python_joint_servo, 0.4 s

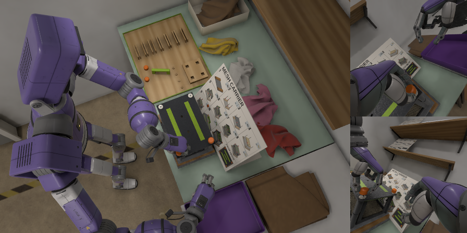R joints 43 52 -25 76 120 -58 -62, 516 -260 235, 14 53 -84, 60 63 50, 34, tips 15 23 124, 24 71 125, 6 71 125, -10 40 66. L joints 57 -1 -65 99 5 -100 64, 431 -120 201, 0 0 -100, -100 6 0, 18, tips 17 -30 124, 24 -64 126, 7 -63 125, -10 -43 56. Torso joints 505. Base. Camera 454 -413 1414, -2 35 -94, 100 -8 -5
right.servo_j([0.747, 0.908, -0.429, 1.330, 2.103, -1.020, -1.085])
right.gripper.move(0.034)
right.move_thumb(0.015, 0.023, 0.124)
right.move_index(0.024, 0.071, 0.125)
right.move_middle(0.006, 0.071, 0.125)
right.move_ring(-0.010, 0.040, 0.066)
left.servo_j([0.992, -0.009, -1.140, 1.728, 0.081, -1.738, 1.109])
left.gripper.move(0.018)
left.move_thumb(0.017, -0.030, 0.124)
left.move_index(0.024, -0.064, 0.126)
left.move_middle(0.007, -0.063, 0.125)
left.move_ring(-0.010, -0.043, 0.056)
torso.move(0.505)
base.move(0.000, 0.000, 0.000)

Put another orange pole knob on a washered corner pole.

right.move_thumb(0.015, 0.022, 0.124)
left.servo_j([0.981, -0.005, -1.146, 1.716, 0.072, -1.719, 1.112])
left.gripper.move(0.003)
left.move_thumb(0.017, -0.044, 0.120)
left.move_index(0.022, -0.055, 0.123)
left.move_middle(0.006, -0.057, 0.123)
left.move_ring(-0.010, -0.042, 0.056)
